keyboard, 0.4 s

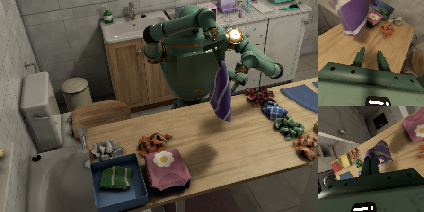R 220 759 1249, 29 83 -47, -95 29 -6, 2. L 278 1018 1390, -62 56 -54, -66 0 75, 36. Base. Camera 1243, -4 62 79, 100 7 0

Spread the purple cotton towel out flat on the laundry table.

R> d15 r2 s1 i6 e13 l8
